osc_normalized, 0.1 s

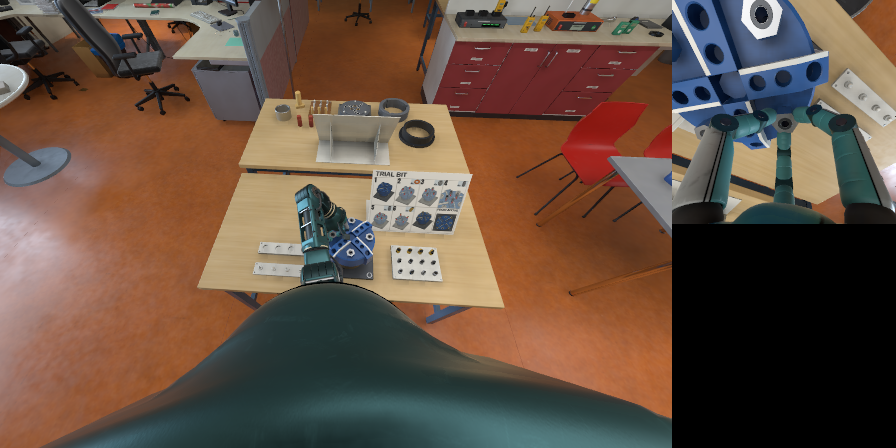R 527 -35 196, 0 -1 -100, 8 100 0, 22, tips 0 -19 152, 18 11 152, -16 9 152. Camera 98 -7 961, 53 -5 -85, -9 -100 0

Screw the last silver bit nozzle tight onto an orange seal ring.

[-0.005, -0.004, 0.002, 0.004, -0.006, -0.114, 0.90, 0.000, 0.000, 0.000, -0.001, -0.007, -0.003, 0.000, 0.000, 0.000]
